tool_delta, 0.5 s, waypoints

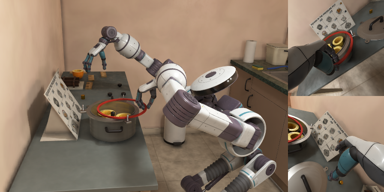R -294 484 1814, 0 100 1, -76 0 -65, 103, tips 21 -4 153, 34 119 155, 9 119 155. L 33 603 1486, 0 100 0, 100 0 5, 6, tips 22 -46 152, 33 -72 153, 9 -72 154. Base. Camera 762, 1 34 94, 100 -4 0

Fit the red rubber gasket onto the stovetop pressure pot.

R500500500t500501500i500500500m500500500 L499493500500500500494t501492497i500503499m500505498 B500500500
